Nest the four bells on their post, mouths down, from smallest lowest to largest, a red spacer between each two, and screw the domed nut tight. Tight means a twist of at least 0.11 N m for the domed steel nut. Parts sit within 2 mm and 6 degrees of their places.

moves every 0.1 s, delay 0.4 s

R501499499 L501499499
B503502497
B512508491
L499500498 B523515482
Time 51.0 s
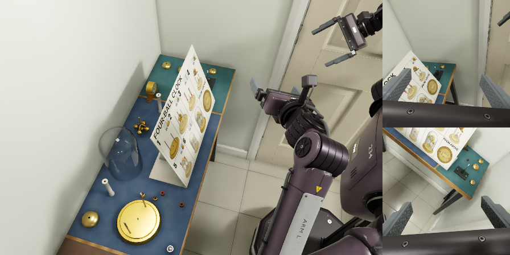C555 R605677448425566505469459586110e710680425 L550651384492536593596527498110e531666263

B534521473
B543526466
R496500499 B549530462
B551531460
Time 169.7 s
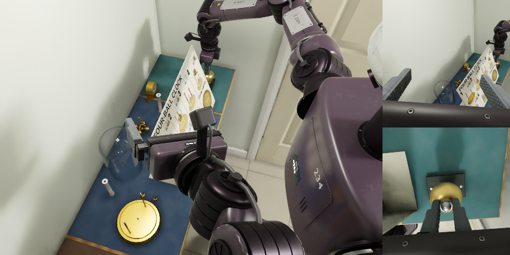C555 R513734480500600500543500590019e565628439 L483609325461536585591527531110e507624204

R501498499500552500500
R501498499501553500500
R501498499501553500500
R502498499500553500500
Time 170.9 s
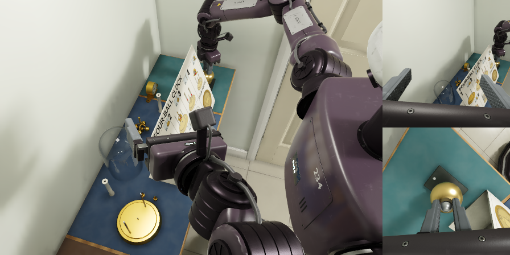C555 R513734480500600500528500404019e566628439 L483609325461536585591527531110e507624204

R502499497500552500500
R502499497500552500500
R502499497499553500500
R502499497499553500500
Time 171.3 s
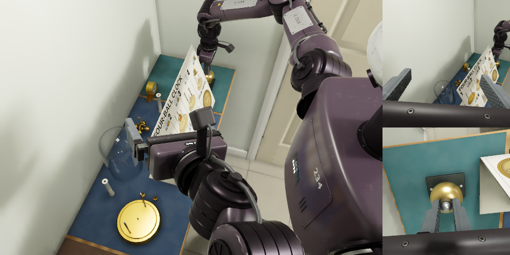C555 R513734480500600500449500414019e566628439 L483609325461536585591527531110e507624204

R502499497499549500500
R502499497500530500500
R502499497500510500500
hold
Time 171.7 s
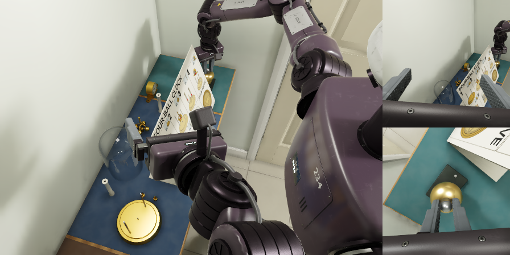C555 R513734480500600500403500477019e566628439 L483609325461536585591527531110e507624204

hold
R502499497499498500514
R501499497499496500508
R501499497500492500500
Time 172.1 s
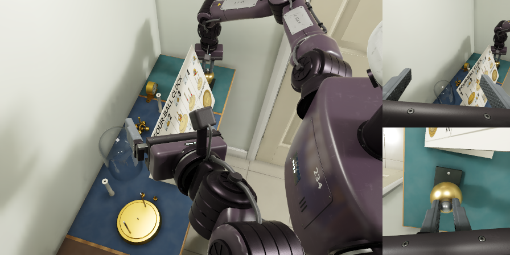C555 R513734480500600500400500505019e566628439 L483609325461536585591527531110e507624204

R501499497500486500500
R501499498500471500500
R501499499500456500500
R502499499500449500500
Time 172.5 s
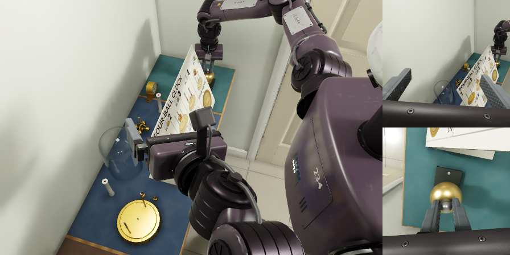C555 R513734480500600500400500499026e566628439 L483609325461536585591527531110e507624204

R502499499500447500500
R502498499500447500500
R502498498500448500500
R501498498500448500500
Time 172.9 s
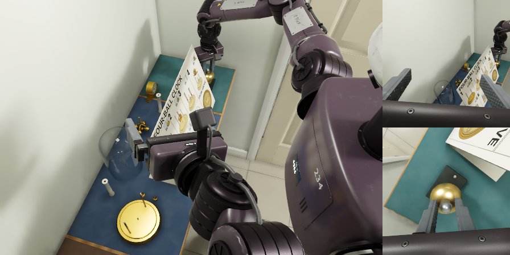C555 R514734479500600500418500443027e565628439 L483609325461536585591527531110e507624204

R501499498500448500500
R501499499500448501500
R501499499500448501500
R502499499501447500500
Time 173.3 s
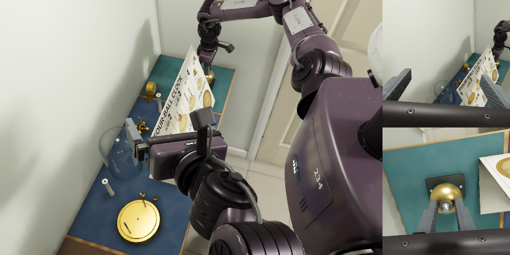C555 R514734479500600500485500401027e565628439 L483609325461536585591527531110e507624204

R501499498501447500500
R501498499500448500500
R501498499500448500500
R501498499500448500500
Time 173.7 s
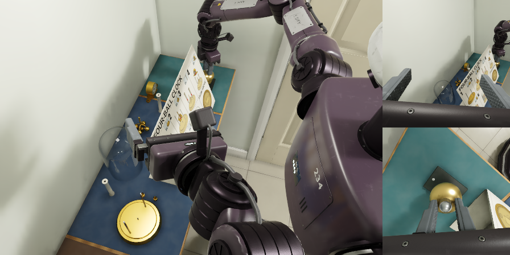C555 R514734480500600500561500421027e566628439 L483609325461536585591527531110e507624204

R501499499500447500500
R501499498500447501500
R501499498500448501500
R502498499500448500500
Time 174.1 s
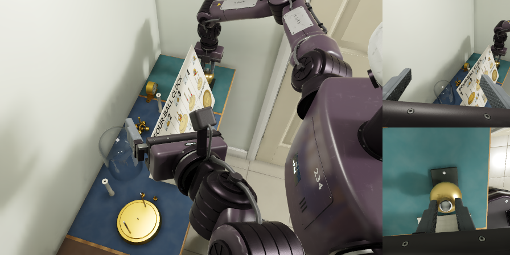C555 R513734480500600500599500489027e565628439 L483609325461536585591527531110e507624204

R501498499500448500500
R501499499500448500500
R502499499500451500500
R502499499500470501500
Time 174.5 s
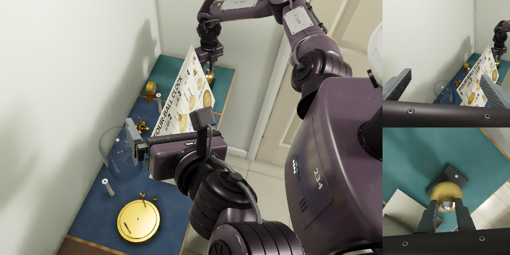C555 R513734480500600500577500564027e565628439 L483609325461536585591527531110e507624204

R501499498500490501500
hold
R501498499
R501498499500500500482
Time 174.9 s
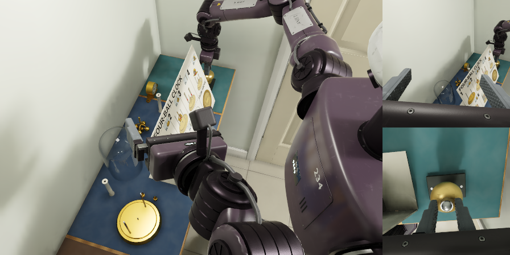C555 R513734480500600500521500598027e566628439 L483609325461536585591527531110e507624204

R501499499500501500500
R501499499500504500500
R501499499500507500500
R502499498501513500500
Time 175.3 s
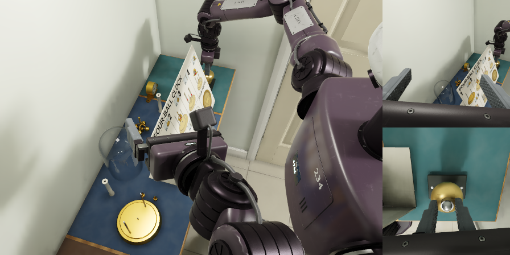C555 R513734479500600499520501598027e566628439 L483609325461536585591527531110e507624204

R502499497500529500500
R502499497500544500500
R502499497500551500500
R502499497500553500500
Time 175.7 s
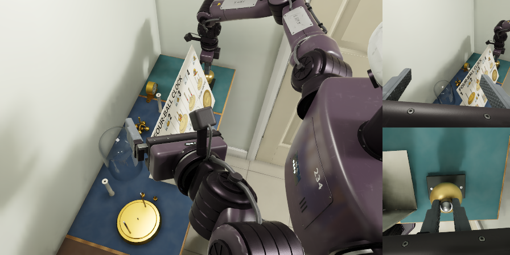C555 R513734480500600500532500595018e566628439 L483609325461536585591527531110e507624204

R502499497500553500500
R501499498500553500500
R501499498499553500500
R501499498500553500500
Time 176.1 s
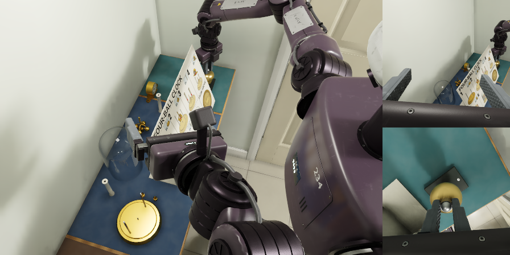C555 R513734480500600500587500550018e566628439 L483609325461536585591527531110e507624204

R501499498500553500500
R501499498500553500500
R501499498500553500500
R501499498500552500500
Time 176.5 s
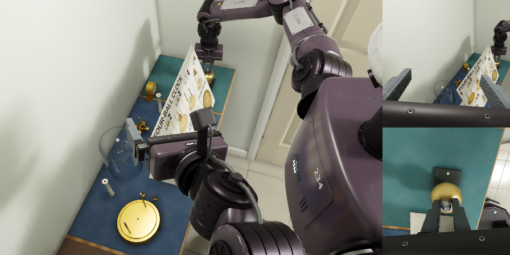C555 R513734480500600500596500471018e565628439 L483609325461536585591527531110e507624204

R501499498500552500500
R501499498500553500500
R501499498500553500500
R501499498500552500500
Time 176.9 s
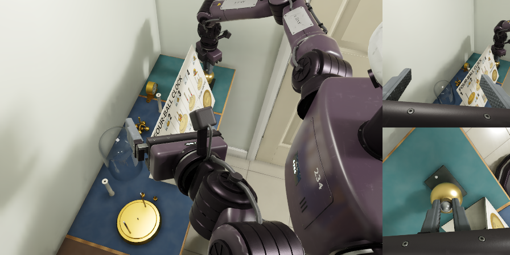C555 R514734480500600500545500411018e565629439 L483609325461536585591527531110e507624204

R501499498500552500500
R501499498500553500500
R501499498500553500500
R501499498500553500500
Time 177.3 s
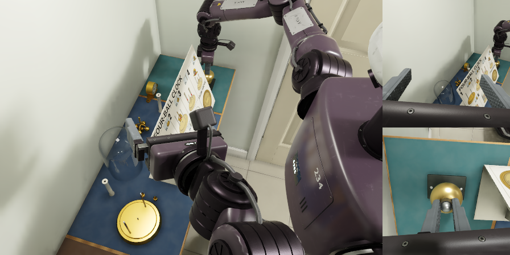C555 R514734480500600500466500406018e565629439 L483609325461536585591527531110e507624204

R502499498500553500500
R502499498500549500500
R502499498500530500500
hold
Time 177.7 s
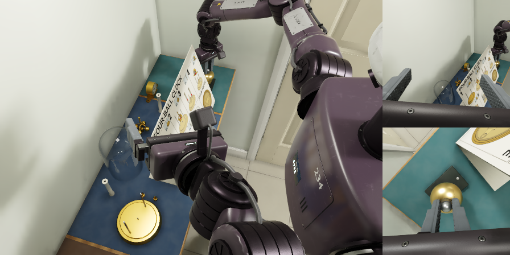C555 R513734480500600500405500470018e565629439 L483609325461536585591527531110e507624204

hold
hold
R501499498500499500514
R501499498500497500509
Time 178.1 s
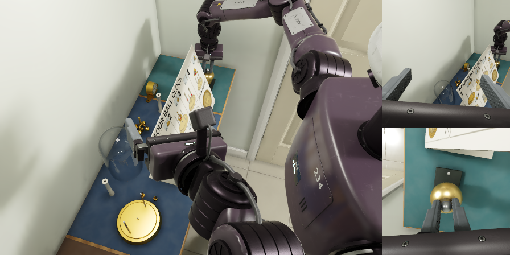C555 R513734480500600500400500506018e565629439 L483609325461536585591527531110e507624204

R501499498500493500500
R501499498500487500500
R502499499501471500500
R503499499500456501500
R503498499500450501500
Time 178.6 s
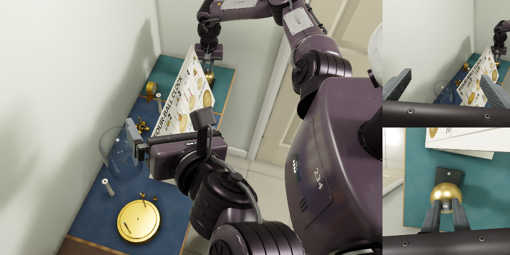C555 R513734479500600499400500501030e565629439 L483609325461536585591527531110e507624204

R502499499500448500500
R501499499500448500500
R501499499501448500500
R502499499501448500500
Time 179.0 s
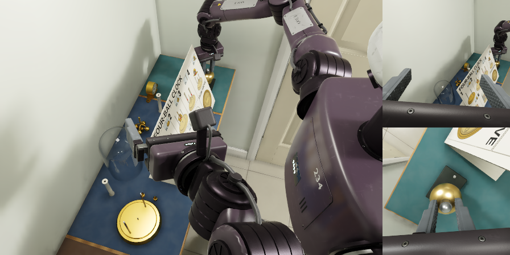C555 R514734479500600500417499445027e566628439 L483609325461536585591527531110e507624204

R502498498500448500500
R501498498500448500500
R501499499500448500500
R501499499500448500500
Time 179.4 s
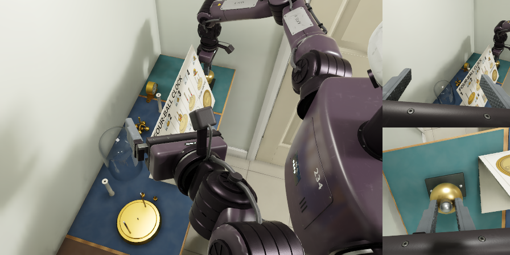C555 R514734480500600500482500402027e566629439 L483609325461536585591527531110e507624204

R501499500500448500500
R501498500500448501500
R501498499500449501500
R501498499501449500500
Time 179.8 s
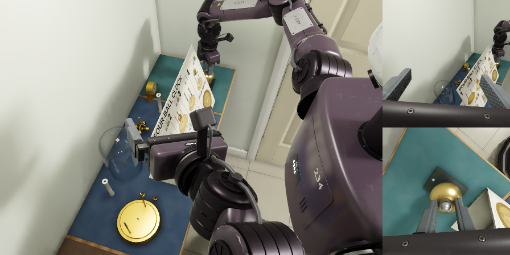C555 R514734480500600500558499419027e565629439 L483609325461536585591527531110e507624204

R501499498501448500500
R502500498500448500500
R502499499500448500500
R501499499500448500500
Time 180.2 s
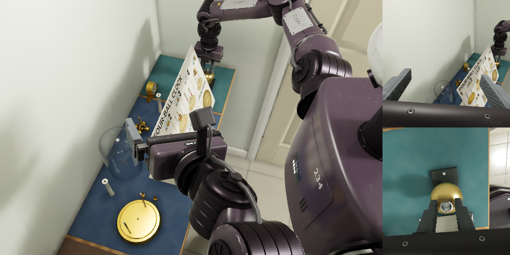C555 R513734480500600500599500485027e565629439 L483609325461536585591527531110e507624204

R501498499500448501500
R501498498500448501500
R502498499500452500500
R502499499500470500500
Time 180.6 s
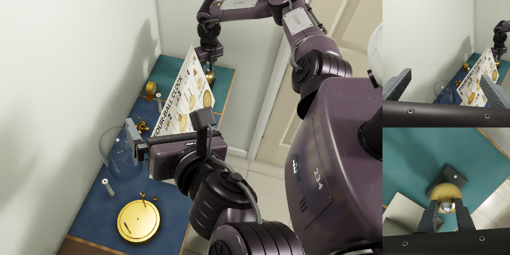C555 R513734480500600500580500561027e565629439 L483609325461536585591527531110e507624204

hold
R502499498500499500500
hold
hold
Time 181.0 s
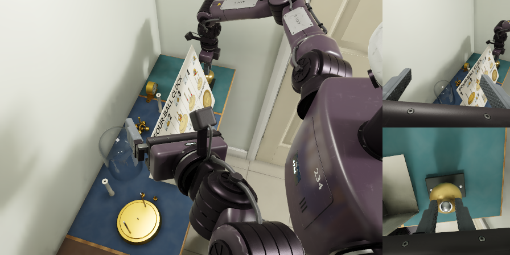C555 R513734480500600500526500596027e565629439 L483609325461536585591527531110e507624204

R501499499
R501499499500501500482
R501499499500502500500
R501499499500505500500
R501499499500509500500
R501498499501520500500
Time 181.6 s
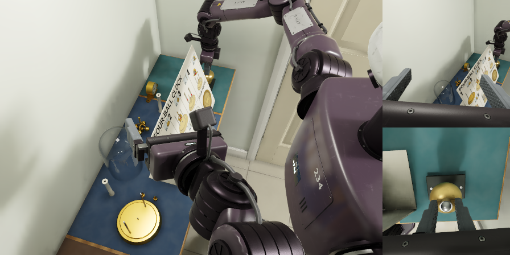C555 R513734480500600500525500597027e565629439 L483609325461536585591527531110e507624204

R502499498501536500500
R502499498500546500500
R502499499500550500500
R502499498500551500500
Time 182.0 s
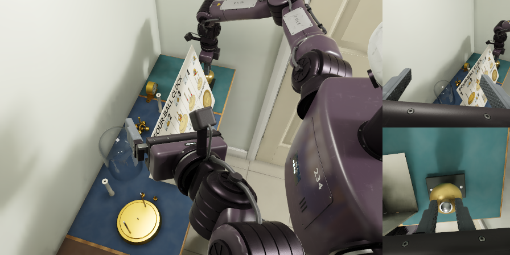C555 R513734480500600500542500591027e565629439 L483609325461536585591527531110e507624204

R502499498500550500500
R501499498500550500500
R501499498500551500500
R501499498500551500500
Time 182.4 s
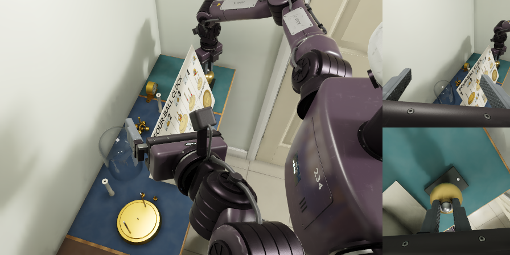C555 R513734480500600500588500547019e565629439 L483609325461536585591527531110e507624204

R501499498500551500500
R501499498500551500500
R501499498500550500500
R501499498500550500500
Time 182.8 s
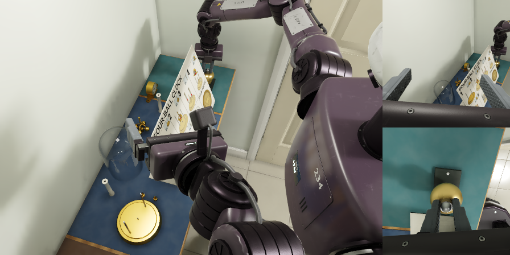C555 R514734480500600500596500471019e565629439 L483609325461536585591527531110e507624204

R501499498500551500500
R501499499500551500500
R501499499500551500500
R501499499500550500500
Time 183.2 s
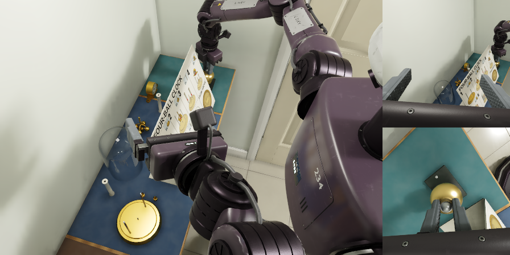C555 R514734480500600500548500412019e566629439 L483609325461536585591527531110e507624204

R501499499500550500500
R501499499500551500500
R501499499500551500500
R501499499500551500500
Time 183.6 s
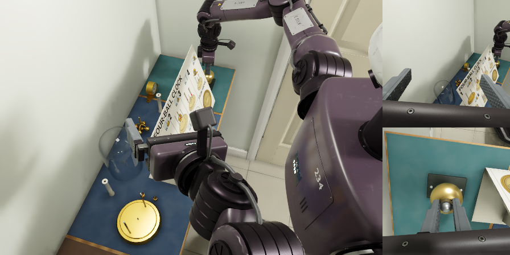C555 R514734480500600500472500404019e565630439 L483609325461536585591527531110e507624204

R501499499501550500500
R501499499501538500500
R501499499500519501500
hold
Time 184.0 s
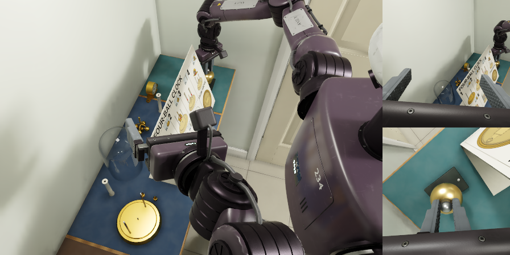C555 R514734479501600499408500460019e565631439 L483609325461536585591527531110e507624204

hold
R501499499501498500515
R501499499501496500508
R501499499500493500500
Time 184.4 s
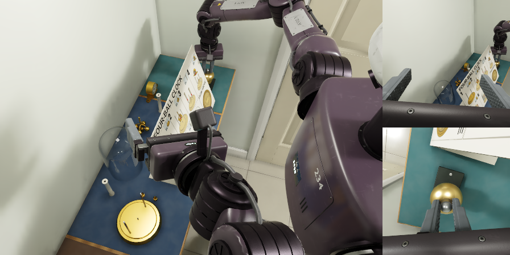C555 R513734479500600499400500495019e566630439 L483609325461536585591527531110e507624204

R501499499500487500500
R502499498500471500500
R503499498500455500500
R502498498500449501500
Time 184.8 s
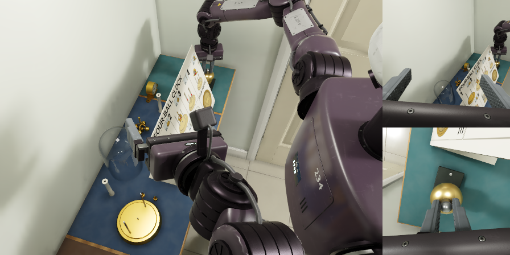C555 R513734480500600500400500490022e565630439 L483609325461536585591527531110e507624204

R502498498500447501500
R502499499500447500500
R501499499500447500500
R501498498500447500500
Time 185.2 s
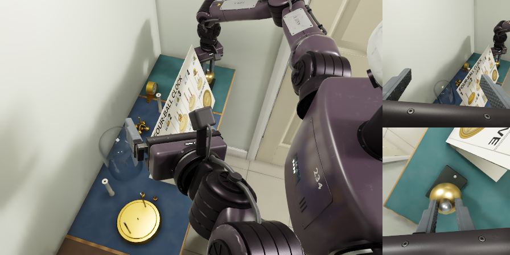C555 R513734479500600500424500434027e566630439 L483609325461536585591527531110e507624204

R501498498501447500500
R501499499501447500500
R502499499500447500500
R502499499500447500500
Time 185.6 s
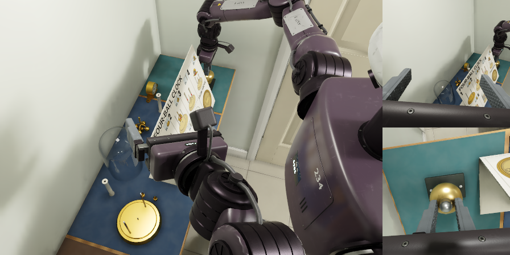C555 R514734480500600499486499401027e565630439 L483609325461536585591527531110e507624204

R502499499500447501500
R501499499500447501500
R501499499500447500500
R502499498500447500500
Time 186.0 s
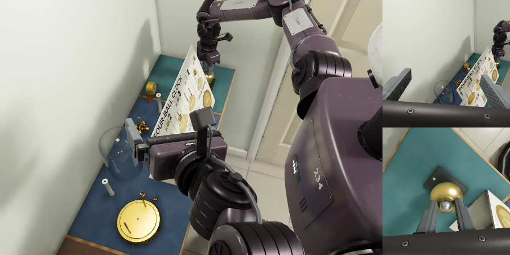C555 R513734480500600500563500422027e565630439 L483609325461536585591527531110e507624204

R502499498500447500500
R501498499500447500500
R501498499500447501500
R502499499500447501500
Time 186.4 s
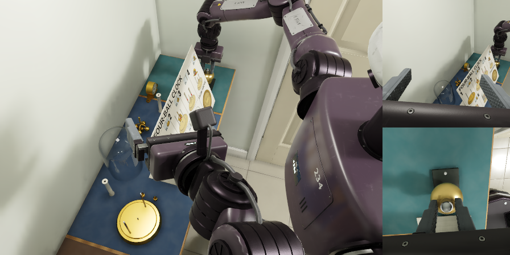C555 R513735480500600500600500493027e565630439 L483609325461536585591527531110e507624204

R502499499501447500500
R501499499501447500500
R501499499500451500500
R501499498499470500500
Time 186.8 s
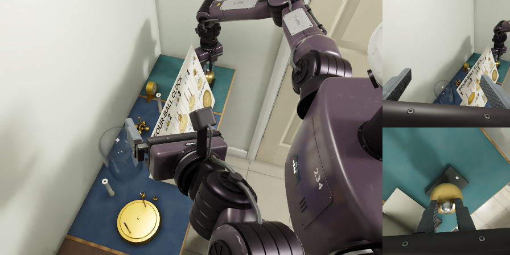C555 R513734480500600499574500568027e565629439 L483609325461536585591527531110e507624204

R502499498500490500500
hold
hold
R501498499
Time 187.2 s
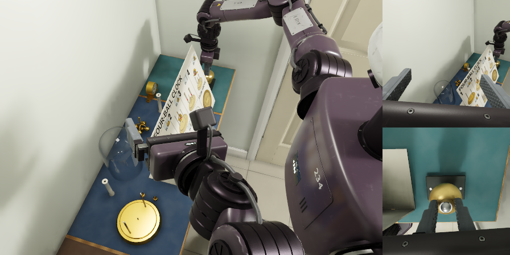C555 R513735480500600500508500600027e565630439 L483609325461536585591527531110e507624204

hold
R501499499500501501482
R501499498500502501500
R502499498500505500500
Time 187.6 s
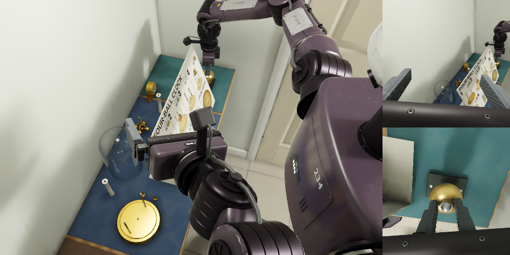C555 R513735480500600500505500600027e565630439 L483609325461536585591527531110e507624204

R502499499500508500500
R502499499500519500500
R502498499500535500500
R502498499500545500500
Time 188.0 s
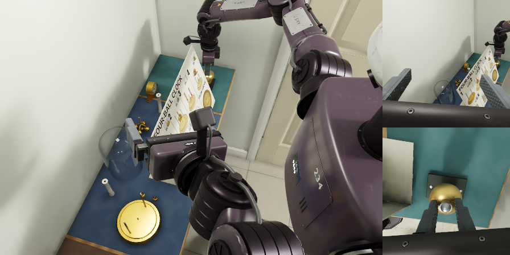C555 R513735480500600500507500600019e565629439 L483609325461536585591527531110e507624204

R502498499500549500500
R502498498500549500500
R501498498500549500500
R501498498500549500500
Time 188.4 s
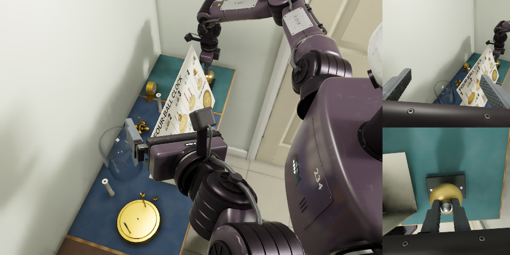C555 R513735480500600500545500589018e565629439 L483609325461536585591527531110e507624204

R501498498500549500500
R501498498500549500500
R501498498500548500500
R501498498500548500500
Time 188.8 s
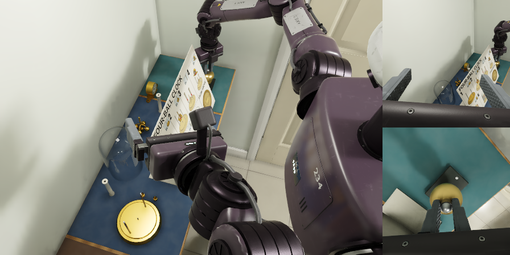C555 R513735480500600500594500534018e566629439 L483609325461536585591527531110e507624204

R501498498500549500500
R500498498500549500500
R500498498500549500500
R500497498500549500500
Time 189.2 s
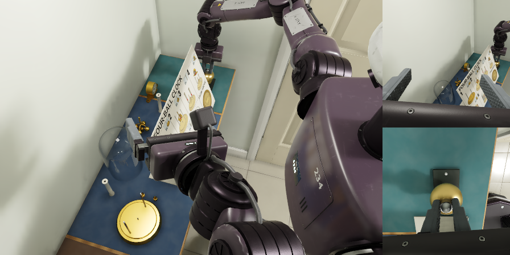C555 R514735480500600500588500453018e566629439 L483609325461536585591527531110e507624204

R500497498500549500500
R500498498500548501500
R501498499500548501500
R501498499500538501500
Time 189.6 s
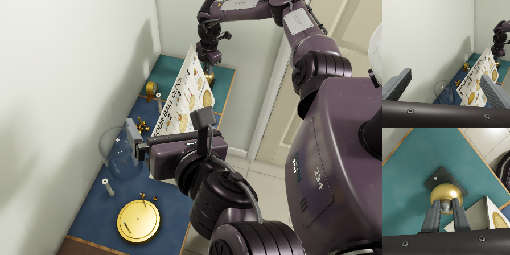C555 R514735480500600500540500408018e566630439 L483609325461536585591527531110e507624204

R501498499500518500500
R500498499500505500500
hold
hold
